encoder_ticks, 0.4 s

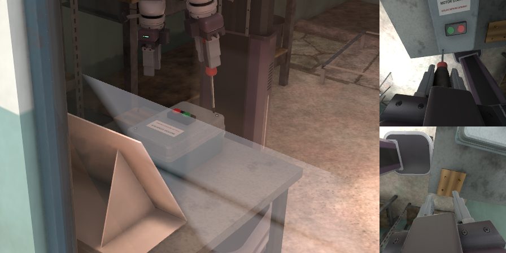R joints -27 30 52 95 -1 4 -74, 323 -58 160, 0 0 -100, 98 19 0, 41. L joints -6 32 31 85 -5 43 -21, 431 165 269, -19 8 -98, -51 -86 3, 35. Torso joints 851. Base. Camera 1723 765 827, -79 -40 -46, -46 89 2
1745,2386,2636,3129,2040,2091,1209,41,1981,2415,2396,3021,1990,2537,1808,35,851,0,0,2048

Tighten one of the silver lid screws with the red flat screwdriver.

1745,2386,2636,3129,2040,2091,1208,41,1988,2422,2405,3025,1989,2526,1809,1,851,0,0,2048
